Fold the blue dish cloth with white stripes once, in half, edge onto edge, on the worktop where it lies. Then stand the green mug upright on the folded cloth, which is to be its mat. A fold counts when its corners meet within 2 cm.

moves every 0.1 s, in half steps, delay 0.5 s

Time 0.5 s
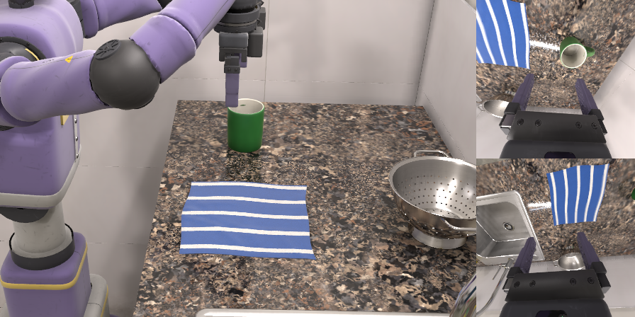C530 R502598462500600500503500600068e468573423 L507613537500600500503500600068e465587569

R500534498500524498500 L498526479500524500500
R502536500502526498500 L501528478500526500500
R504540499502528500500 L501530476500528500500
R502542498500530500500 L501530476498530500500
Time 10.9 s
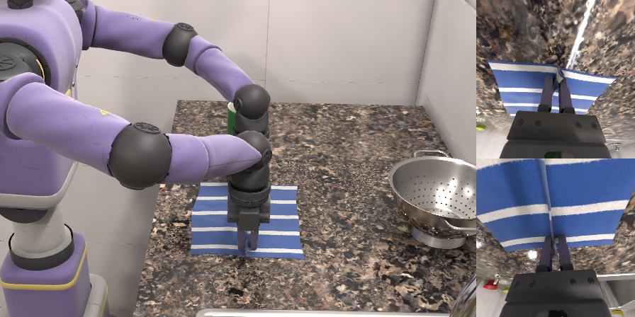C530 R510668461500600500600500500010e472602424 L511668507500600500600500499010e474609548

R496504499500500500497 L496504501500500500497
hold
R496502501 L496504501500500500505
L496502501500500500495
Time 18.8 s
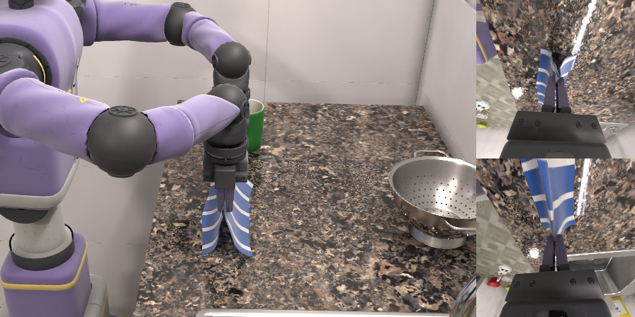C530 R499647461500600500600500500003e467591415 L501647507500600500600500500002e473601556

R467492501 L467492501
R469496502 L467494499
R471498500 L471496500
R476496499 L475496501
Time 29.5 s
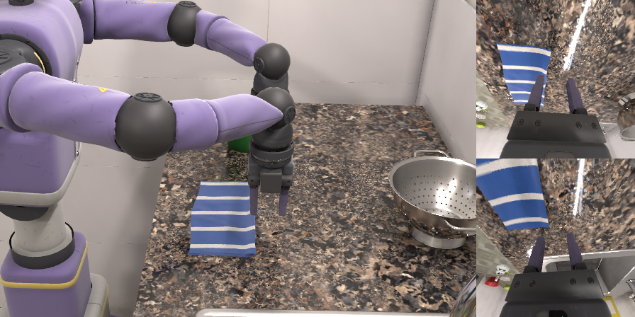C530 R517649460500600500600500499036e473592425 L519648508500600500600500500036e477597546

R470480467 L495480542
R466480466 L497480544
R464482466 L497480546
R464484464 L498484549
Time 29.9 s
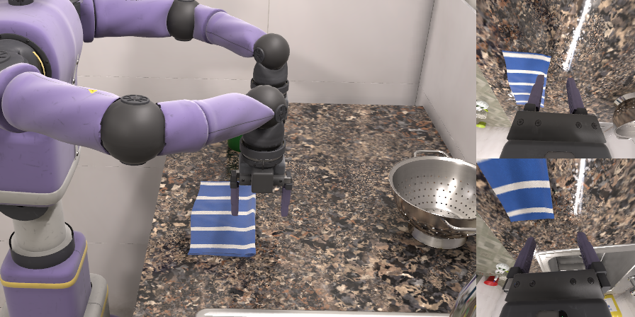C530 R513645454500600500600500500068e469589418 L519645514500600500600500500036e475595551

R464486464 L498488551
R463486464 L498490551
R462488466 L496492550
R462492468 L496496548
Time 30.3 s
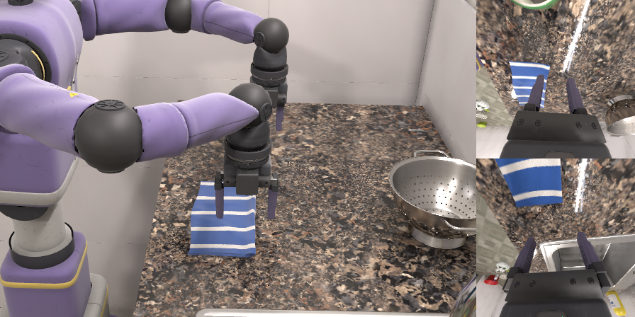C530 R507642448500600500600500500068e464588412 L519641522500600500600500500036e473594556

R462492468 L497500546
R463492470 L497504542
R467494473 L498504540
R470494476 L497504536
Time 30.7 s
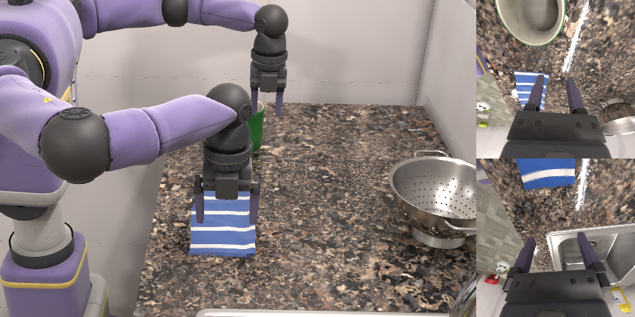C530 R499638439501600500600499500068e454587402 L519638534500600500600500500036e470593563

R472494478 L497504532
R475496483 L497502526
R480498486 L498502522
R486498489 L497502516
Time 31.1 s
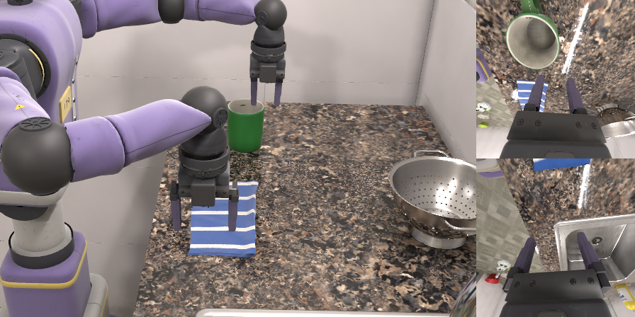C530 R492637433500600500600500500068e447588398 L519638543500600500600500500036e468593567

R489498494 L496500507
L497500504
hold
hold
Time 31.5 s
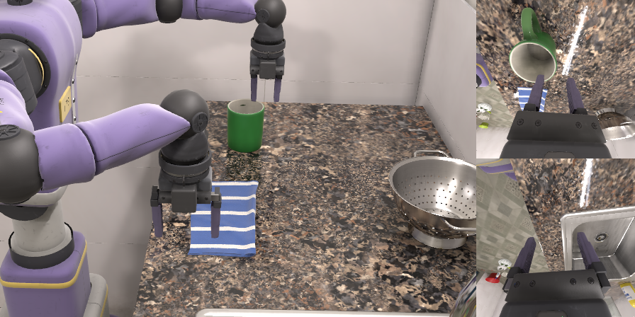C530 R486636427500600500600500500068e440589394 L519639550500600500600500500036e466594569

L496498499
hold
hold
R498498500
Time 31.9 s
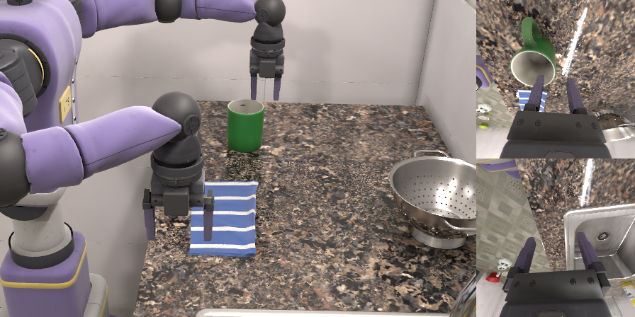C530 R485636426500600500600500500068e438589394 L519640552500600500600500500036e465594569

R500498500
hold
R498500502
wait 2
L496500501
L496504501500500498500
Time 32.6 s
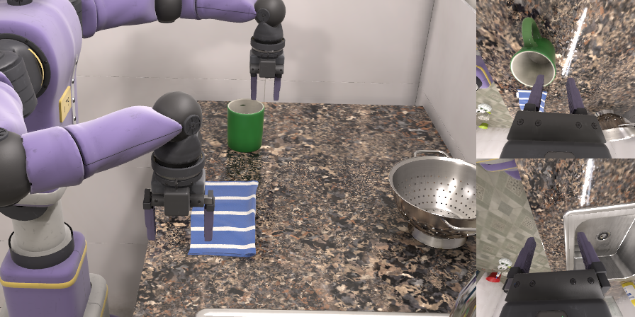C530 R485636426500600500600500500068e438589394 L519640552500600500600500500036e465594569

L496508499
L496508499
L496510501
L496510501
L496510501
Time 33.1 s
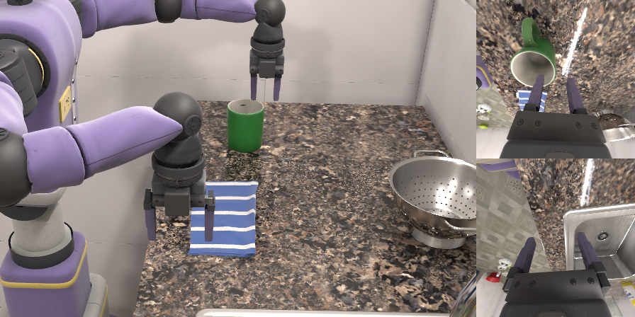C530 R485636426500600500600500500068e439589394 L519640552500600500600500500036e465594570

L496510499
L496510499
L496510499
L496510501
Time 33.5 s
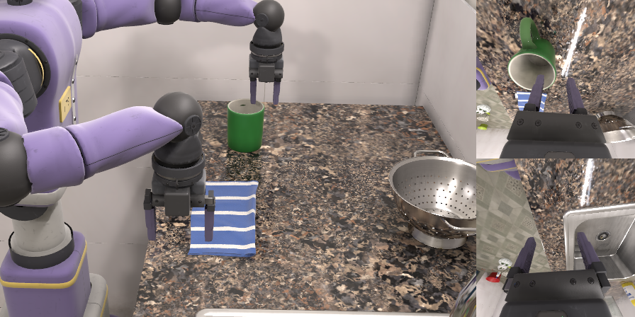C530 R485636426500600500600500500068e439589394 L519642552500600500600500500036e465595570

L498510502
L498510500
L496510499
L496510499
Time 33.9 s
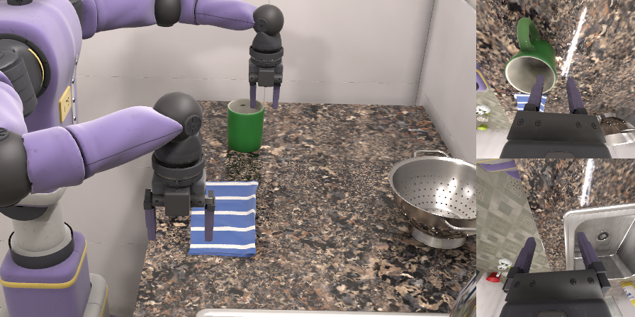C530 R485636426500600500600500500068e439589394 L519645552500600500600500500036e465596570

L496510501
L496508501
L496508499
L496510499
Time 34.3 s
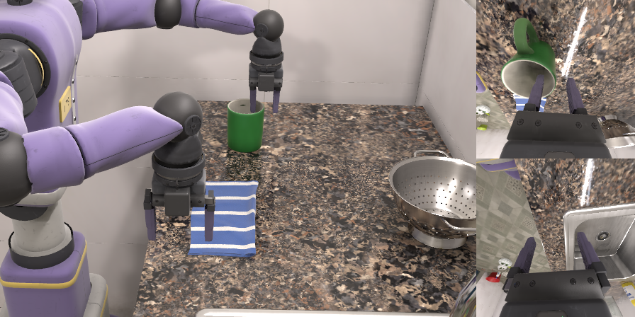C530 R485636426500600500600500500068e439589394 L519647552500600500600500500036e465597569

L496510499
L496508499
hold
hold
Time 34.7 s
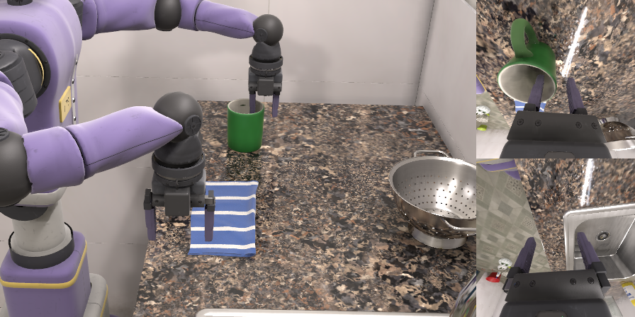C530 R485636426500600500600500500068e439589394 L519650552500600500600500500036e465598569

hold
L498498502500500500476
hold
hold
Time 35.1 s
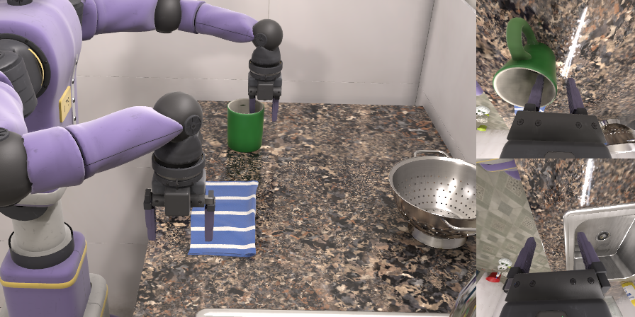C530 R485636426500600500600500500068e439589394 L519652552500600500600500500036e465599569

hold
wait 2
L496498501500500500488
hold
hold
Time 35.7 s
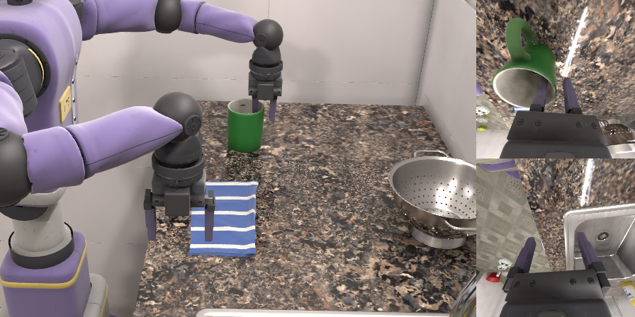C530 R485636426500600500600500500068e439589394 L519652552500600500600500500013e465599569

hold
hold
hold
L498498500
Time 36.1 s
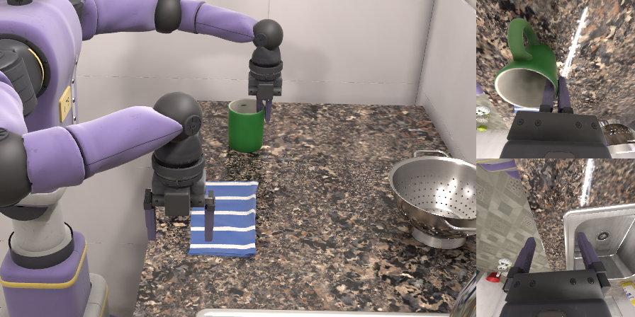C530 R485636426500600500600500500068e439589394 L519652552500600500600500500006e465599569

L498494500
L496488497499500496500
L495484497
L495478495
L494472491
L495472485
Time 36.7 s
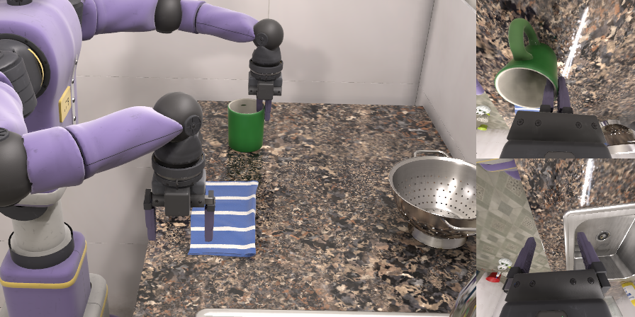C530 R485636426500600500600500500068e439589394 L519652552499600501600501500006e465599569

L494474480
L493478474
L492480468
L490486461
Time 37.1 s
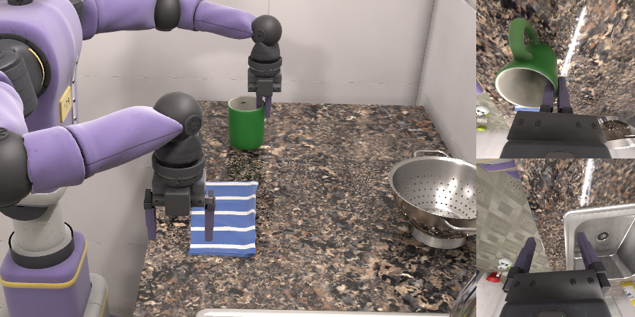C530 R485636426500600500600500500068e438589394 L519649551501600500600499500006e464598570

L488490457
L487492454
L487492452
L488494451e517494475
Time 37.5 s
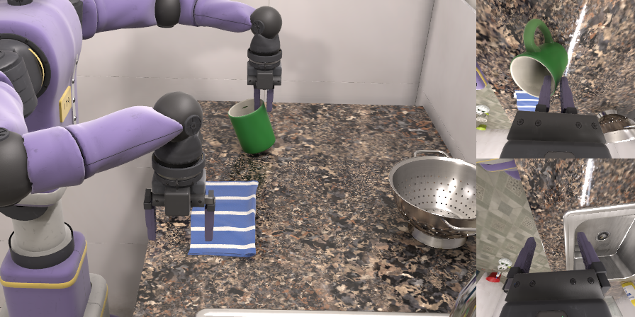C530 R485636426500600500600500500068e438589394 L518644547502600500600498500015e465596569

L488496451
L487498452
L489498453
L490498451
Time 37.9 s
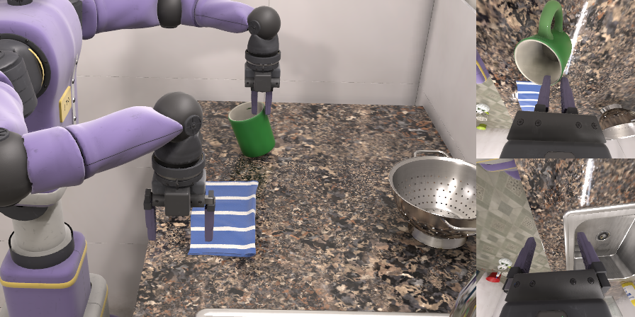C530 R485636426500600500600500500068e439589394 L516641536501600500600499500017e468596566

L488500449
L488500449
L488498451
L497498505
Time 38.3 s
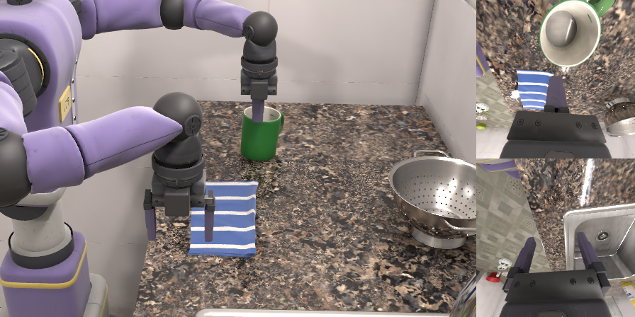C530 R485636426500600500600500500068e439589394 L514641525501600500600499500000e471595561

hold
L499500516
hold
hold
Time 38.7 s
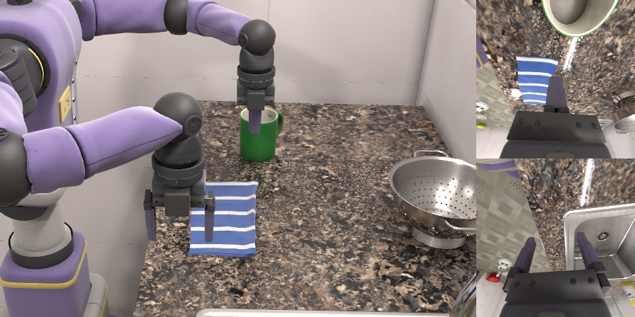C530 R485636426500600500600500500068e439589394 L513641515501600500600499500000e473595556

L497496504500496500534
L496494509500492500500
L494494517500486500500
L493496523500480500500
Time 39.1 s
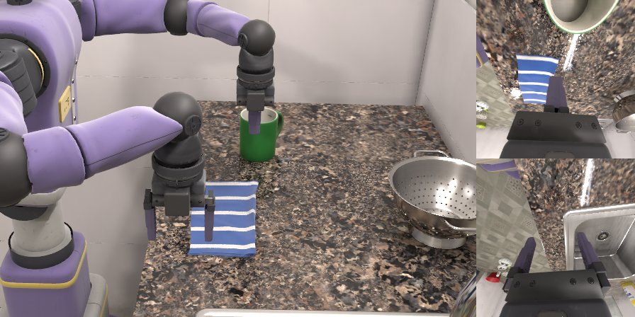C530 R485636426500600500600500500068e439589394 L513641515501600500600499500000e473596556

L490496527500476500500
L490496529500472500500
L491496533500466500500
L491496535500464500500
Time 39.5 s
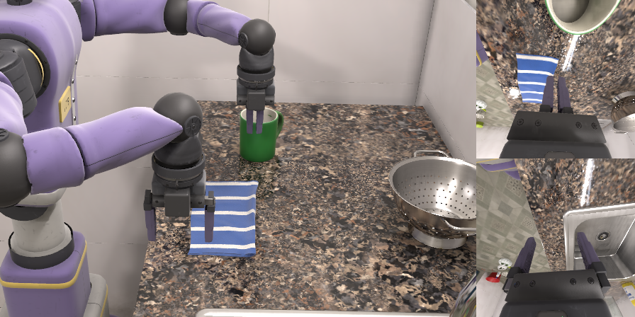C530 R485636426500600500600500500068e439589394 L513640516501600500600499504021e473595557

L491498535500466500500
L491500535500466502500
L489502534500468502500
L490500531500470500500
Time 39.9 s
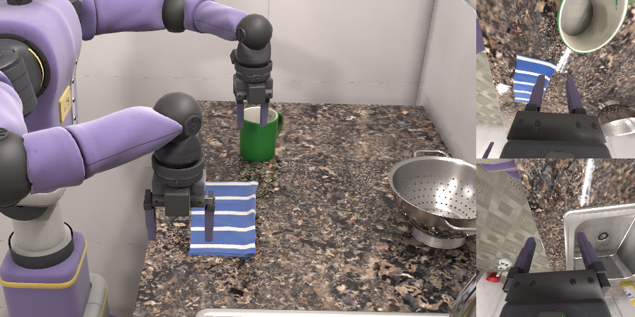C530 R485636426500600500600500500068e439589394 L512640522501600501597499524034e470596562

L492500527500472500500
L494502521500478500500
L495504515500484500500
L496504511500490500500
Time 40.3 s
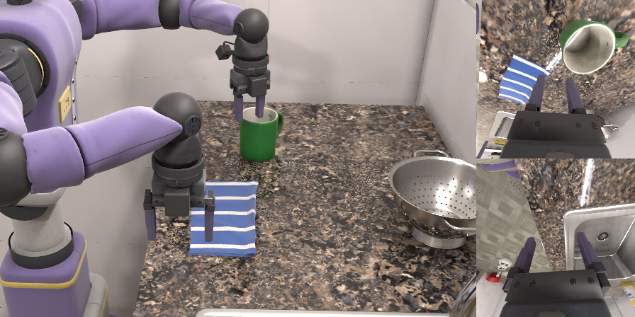C530 R485636426500600500600500500068e439589394 L510639529500600500587500549034e467596567

hold
hold
hold
L496500501
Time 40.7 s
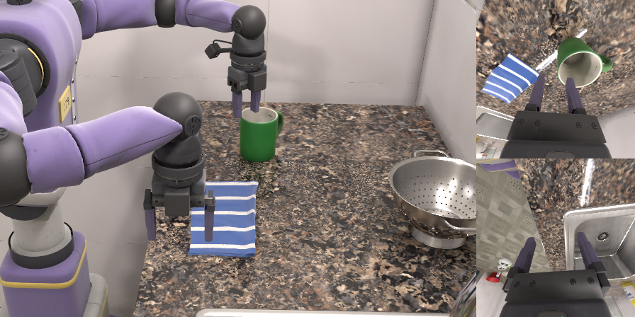C530 R485636426500600500600500500068e439589394 L509640534500600500577500563034e465596570

L496504501
L498508502
L498508502
L498508502498500500500
L496510501
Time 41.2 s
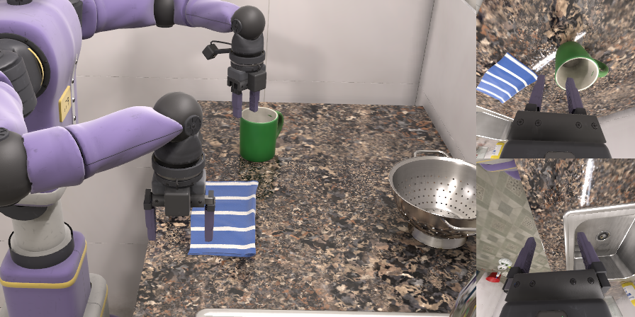C530 R485636426500600500600500500068e439589394 L509641535500600500574500567034e464597570

L496510501
L498510502
L498510500e505498495
L498512500
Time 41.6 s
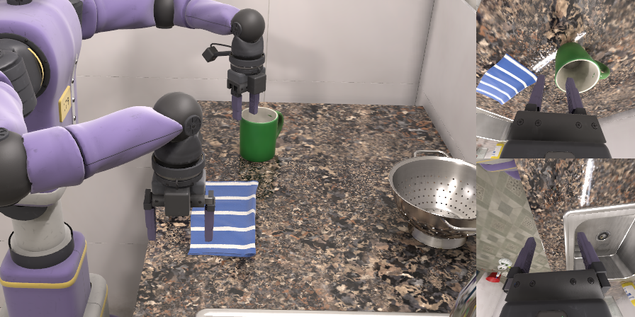C530 R485636426500600500600500500068e439589394 L509642535500600500574500567034e464597570

L498510502
L498510502
L496510501
L496510501
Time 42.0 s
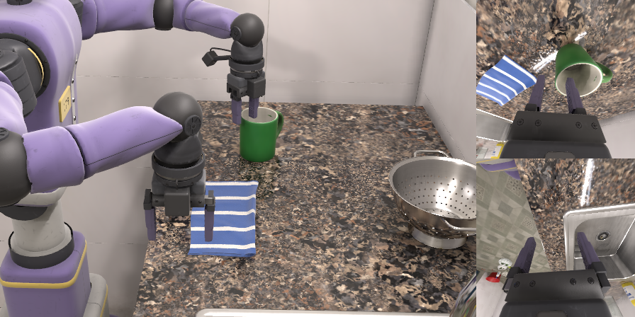C530 R485636426500600500600500500068e439589394 L509645536500600500574500567034e464598570

L498510502
L498510502
L498510502
L498510502
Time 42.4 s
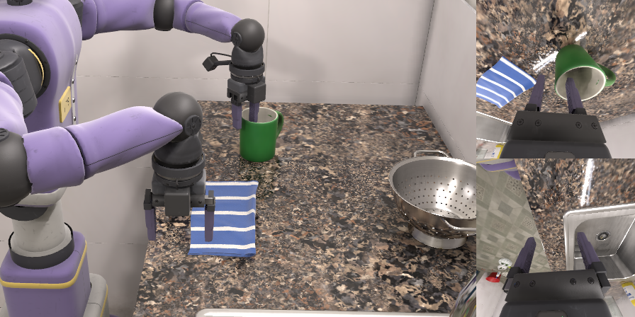C530 R485636426500600500600500500068e439589394 L509647535500600500574500567034e464598570

L498510502
L498510502
L498508502
L498508500
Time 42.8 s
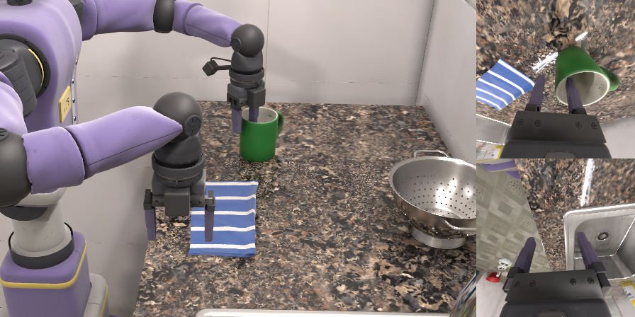C530 R485636426500600500600500500068e439589394 L509650535500600500574500567034e464600570

L498510500
L498510502
L496508501
L496506501
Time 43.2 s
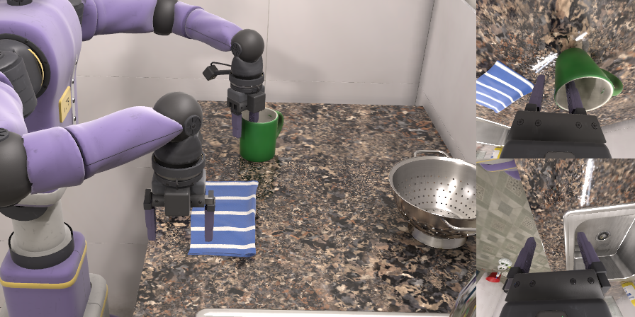C530 R485636426500600500600500500068e439589394 L509653536500600500574500567034e464601570

hold
L498498502
hold
hold
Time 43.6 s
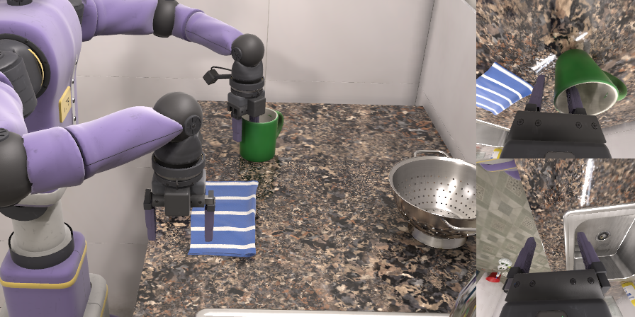C530 R485636426500600500600500500068e439589394 L509655536500600500574500567034e464602570

L498498502500500500478
hold
hold
hold
L498500502500500500488
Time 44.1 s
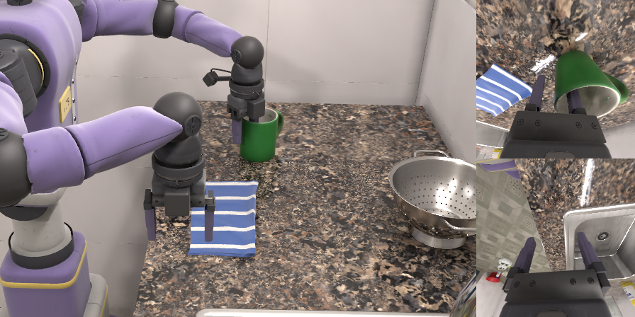C530 R485636426500600500600500500068e439589394 L509655536500600500574500567034e464602570

hold
hold
hold
hold
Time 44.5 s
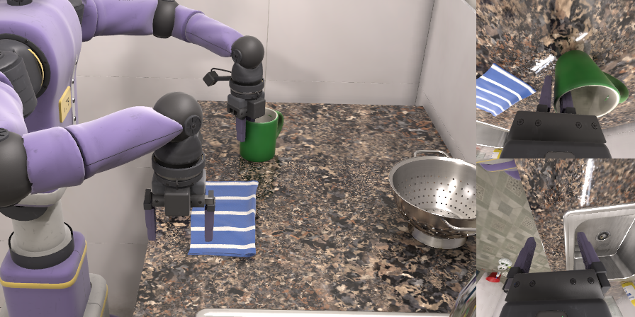C530 R485636426500600500600500500068e439589394 L509655536500600500574500567012e464602570

hold
L496500501
L494498501
L494496501
